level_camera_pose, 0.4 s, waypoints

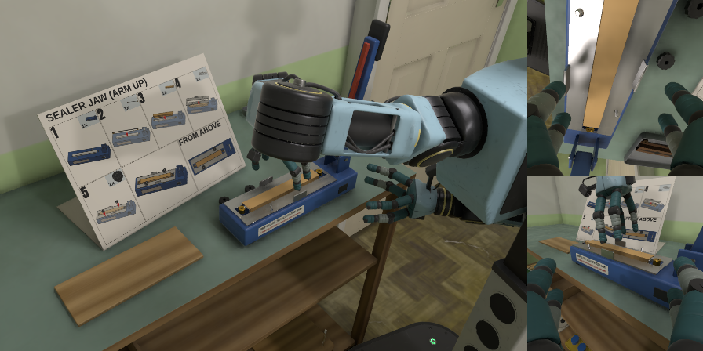R 259 665 803, -98 2 18, 18 -1 98, 112, tips 19 -66 131, 19 66 131, -19 66 131, -19 -66 131. L 64 650 855, 14 98 17, -80 1 60, 97, tips 19 57 131, 19 -57 132, -19 -57 131, -19 56 131. Base. Camera 757, 2 62 79, 100 -4 0
R565666451402502518518499598112t500500500i500500500m500500500r500500500 L516663464514598517420501560097t500500500i500500500m500500500r500500500 B500500500

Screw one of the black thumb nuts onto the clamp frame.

R565666451402501518518499598112 L509661465508598516408501538085t500494500i500505500m500505499r500493499
